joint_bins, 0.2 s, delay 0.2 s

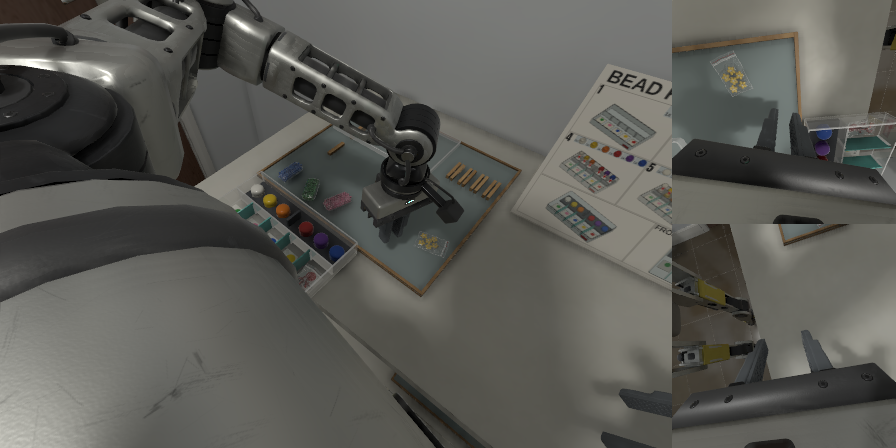R joints 95 54 -118 120 -80 42 -39, 350 -112 943, -4 50 -87, 100 9 0, 48. L joints 80 58 -107 112 -105 68 -45, 379 252 875, 0 0 -100, -98 20 0, 18. Torso joints 476. Base. Head 50 53. Camera 88 57 1341, 39 46 -80, 77 -64 0

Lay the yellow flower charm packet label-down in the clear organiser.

128 128 128 128 128 128 128 111 124 110 134 102 132 129 163 41 128 128 128 128 128 128
